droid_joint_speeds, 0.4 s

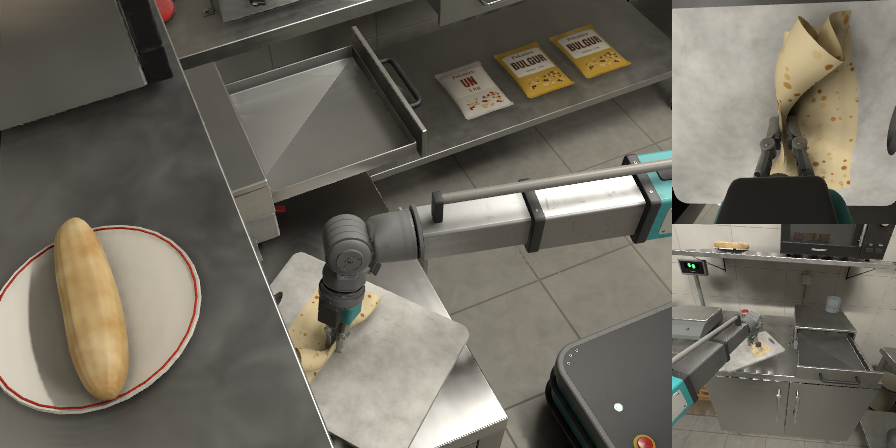R joints 14 136 136 16 -79 -54, 831 -135 34, 25 21 -94, 63 -77 -1, 5. Torso joints 589. Camera 959 414 1055, -17 -59 -79, -93 36 -8

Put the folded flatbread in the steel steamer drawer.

[0.00, 0.000, 0.000, 0.00, 0.00, 0.00, 0.93, 0.105]
